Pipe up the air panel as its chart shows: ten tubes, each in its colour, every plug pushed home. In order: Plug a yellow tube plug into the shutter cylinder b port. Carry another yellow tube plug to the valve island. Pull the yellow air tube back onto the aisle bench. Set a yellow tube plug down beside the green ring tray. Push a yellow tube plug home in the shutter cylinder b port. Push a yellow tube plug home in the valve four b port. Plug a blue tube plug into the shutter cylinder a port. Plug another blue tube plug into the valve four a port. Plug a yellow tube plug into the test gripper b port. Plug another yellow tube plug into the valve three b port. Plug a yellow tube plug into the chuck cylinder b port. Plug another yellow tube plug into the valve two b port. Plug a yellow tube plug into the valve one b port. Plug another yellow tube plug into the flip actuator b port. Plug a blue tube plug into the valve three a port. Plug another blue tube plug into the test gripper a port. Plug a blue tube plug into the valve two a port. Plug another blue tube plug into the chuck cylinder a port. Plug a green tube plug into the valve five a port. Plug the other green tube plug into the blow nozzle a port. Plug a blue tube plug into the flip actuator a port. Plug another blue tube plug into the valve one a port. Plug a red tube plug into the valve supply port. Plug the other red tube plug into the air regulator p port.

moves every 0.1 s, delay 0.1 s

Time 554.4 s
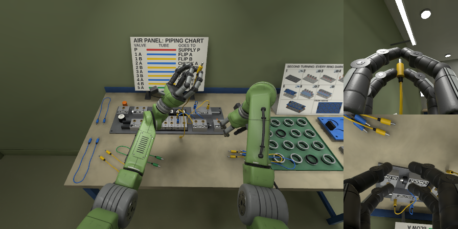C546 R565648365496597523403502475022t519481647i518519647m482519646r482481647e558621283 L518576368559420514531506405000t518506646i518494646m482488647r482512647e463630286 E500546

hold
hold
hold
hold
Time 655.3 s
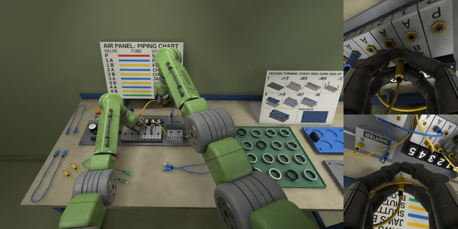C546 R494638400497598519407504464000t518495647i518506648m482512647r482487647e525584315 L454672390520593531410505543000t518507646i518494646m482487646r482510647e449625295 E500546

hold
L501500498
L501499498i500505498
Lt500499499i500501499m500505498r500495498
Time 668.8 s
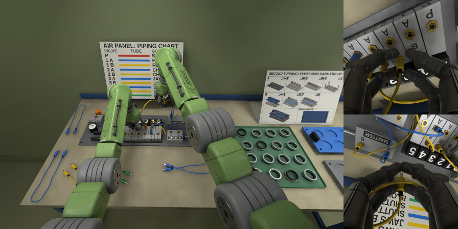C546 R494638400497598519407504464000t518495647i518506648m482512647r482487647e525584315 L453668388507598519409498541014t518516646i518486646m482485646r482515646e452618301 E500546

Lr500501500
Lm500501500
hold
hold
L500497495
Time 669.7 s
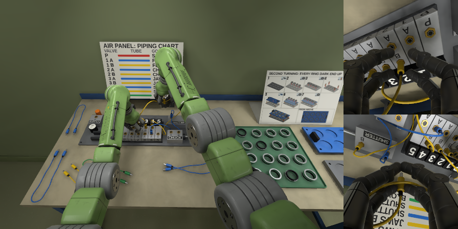C546 R494638400497598519407504464000t518495647i518506648m482512647r482487647e525584315 L452667385507598520409498541018t518517646i518483646m482483646r482517646e452620298 E500546

L494487485502500499500r500502501
L495486486502500499500
R501499498 L494486486502500499500
R500495497501501500500 L493486486502500499500m500499500
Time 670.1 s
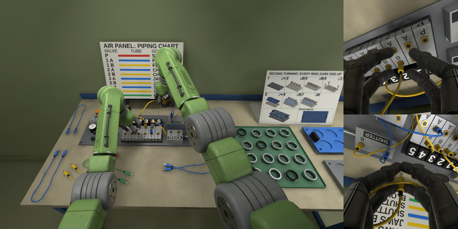C546 R494638400497598519407504464000t518495647i518506648m482512647r482487647e525584315 L450661379508597524409498541021t518519647i518482647m482482647r482518647e450622292 E500546

R498490496502501501500 L492487486
R495484495503502501500 L490488487501500499500
R494481495503503501500 L488489488
R494480495503503501500 L486489488501500499500
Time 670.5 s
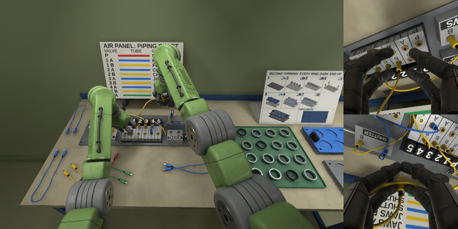C546 R493634399496598522406504466000t518495647i518506648m482512647r482487647e525584313 L446656374510596526409498541021t518519647i518482647m482481647r482518647e448623287 E500546

R494480495503503501500 L486490489
R494480495503503501500 L485491489
R494480495503502501500 L485491490500500500500
R494480495503502501500 L484492491
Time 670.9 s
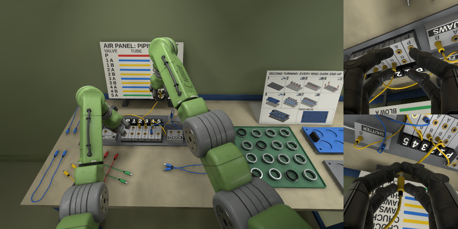C546 R490626398496596526405504470000t518495647i518506648m482512647r482487647e523583311 L439653370510596527409499541021t518519647i518482647m482481647r482518647e446623285 E500546

R494480495503503501500 L484493492501500500500
R494481494503503501500 L485494493
R493481494503503501500 L487495494
R495484495502502501500 L489497495
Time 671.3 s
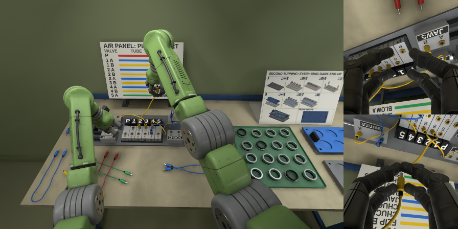C546 R487618396495595530403504474000t518495647i518506648m482512647r482487647e522581309 L432650367511595528409498541021t518519647i518482647m482481647r482518647e444622283 E500546

R497488497501501501500 L492497496
R500494498501501500500 L496498497
hold
hold
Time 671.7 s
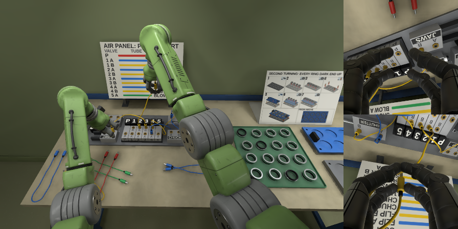C546 R485614396496594532403504476000t518495647i518506648m482512647r482487647e521579308 L429650366511596528409498541021t518519647i518482647m482481647r482518647e442622282 E500546

hold
hold
R500498495501502501500
R498496491501505501500
R496494487502508500500
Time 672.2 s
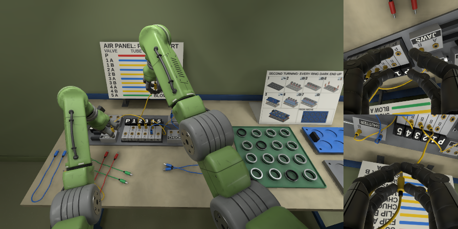C546 R485613394496594533402503479000t518495647i518506648m482512647r482487647e521580307 L429650366510596528409498541021t518519647i518482647m482481647r482518647e442622282 E500546

R495493484503510500500
R495492482504511500500
R495493483503511501500
R496493484503511501500
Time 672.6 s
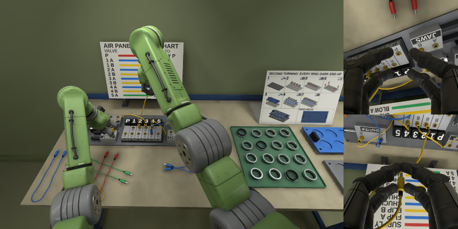C546 R482611389501593538400504492000t518495647i518506648m482512647r482488647e519582302 L429650366511596528409498541021t518519647i518482647m482481647r482518647e442622282 E500546

R496494484503511500500
R495493484503511500500
R495493484503510499500e491504493 Le498504505
R495493484503510499500
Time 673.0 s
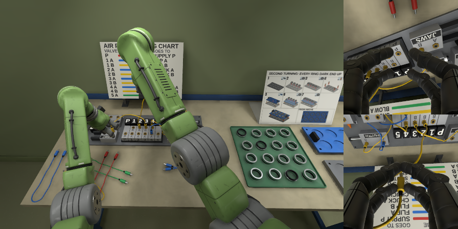C546 R480608383506591541400503508000t518495647i518506648m482512647r482488647e517583297 L429650366510596528409498541021t518519647i518482647m482481647r482518647e442622282 E500546

R496494485502510499500
R497494487502508500500
R498496490502506500500
R500498494
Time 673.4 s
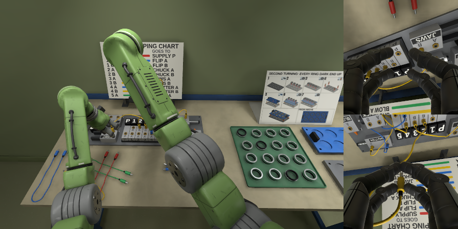C546 R478606378512589544402503521000t518495647i518506648m482512647r482488647e514584294 L429650366511596528409498541021t518519647i518482647m482481647r482518647e442622283 E500546

hold
hold
hold
hold
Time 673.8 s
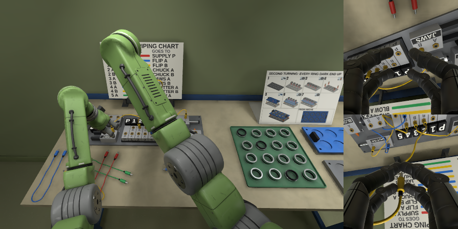C546 R478606378513589544403503523000t518495647i518506648m482512647r482488647e513584293 L429650366510596528409498541021t518519647i518482647m482481647r482518647e442622283 E500546

R505501496499498500500
R511503492498495499500
R517507488498491499500
R521509486498488499500
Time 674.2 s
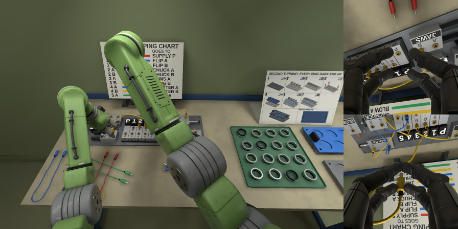C546 R481607376512590543402504518000t518495647i518506648m482512647r482488647e515585292 L429650366511596528409498541021t518519647i518482647m482481647r482518647e442622283 E500546

R523512485497486499500
R524513486496486498500
R523514487496487498500
R522515488497488499500
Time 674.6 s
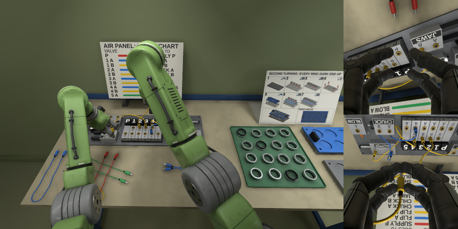C546 R489612370505591541400506498000t518495647i518506648m482512647r482488647e522593287 L429650367511596528409498541021t518519647i518482647m482481647r482518647e442622283 E500546

R522516490497489499500
R523517492498489499500
R522518494498490499500
R521520496499492499500
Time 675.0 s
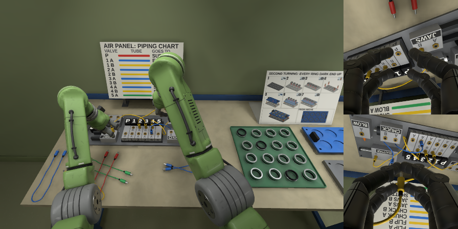C546 R498619366499592539402507481000t518495647i518506648m482512647r482488647e530599283 L429650367511596528409498541021t518519647i518482647m482481647r482518647e442622283 E500546

R521520499499493499500
R521521500500493500500
R519521499500494500500
R519522499500495500500
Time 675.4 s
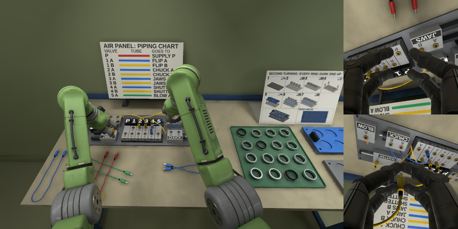C546 R506628366496593538405507471000t518495647i518506648m482512647r482488647e536606280 L429650367511596528409498541021t518519647i518482647m482481647r482518647e442622283 E500546

R518521499500495500500
R517523499500495500500
R515524499500496500500
R513525499500497500500
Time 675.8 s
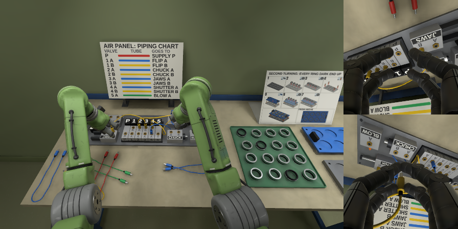C546 R513638366493593537407507464000t518495647i518506648m482512647r482488647e540612277 L429650367510596528409498541021t518519647i518482647m482481647r482518647e442622283 E500546

R509527499500498500500
R505528500
R502526505
R501524510
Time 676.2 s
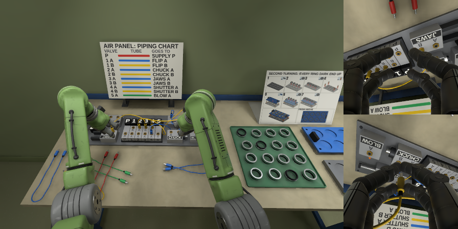C546 R516649367492593536408507461000t518495647i518506648m482511647r482488647e542618274 L429650367510596528409498541021t518519647i518482647m482481647r482518647e442622283 E500546

R501522513
R501520512
R500514510501500500500
R500509507
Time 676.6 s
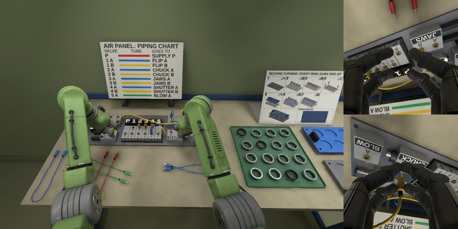C546 R516659373492593536408507461000t518495647i518506648m482511647r482488647e542622277 L429650367510596528409498541021t518519647i518482647m482481647r482518647e442622283 E500546

R501505502
R501501500
hold
hold
